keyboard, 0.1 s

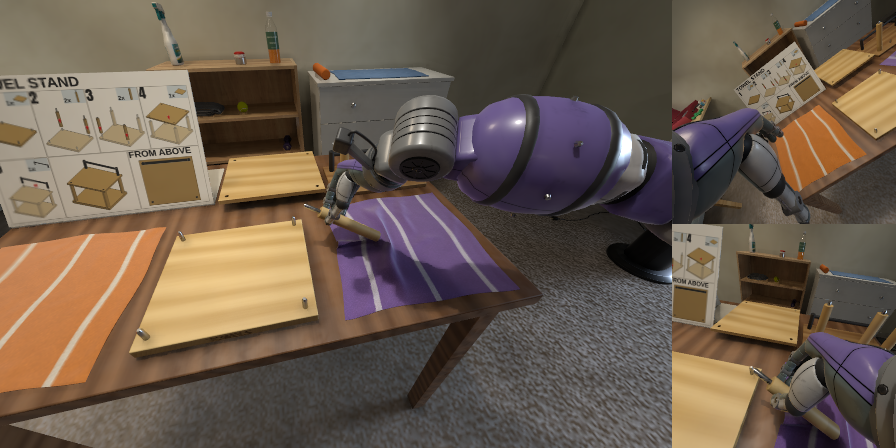R -11 271 359, -43 90 -4, -9 1 100, 16, tips 16 29 124, 20 60 125, 4 60 125, -13 59 121. L -454 57 23, 0 100 0, 21 0 -98, 96, tips 15 12 123, 21 -106 124, 4 -106 125, -13 -107 122. Base. Head -12 40. Camera 349, 0 64 77, 100 0 0

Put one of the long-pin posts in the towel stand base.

R> a1 r4 s3 q1 j2 x15
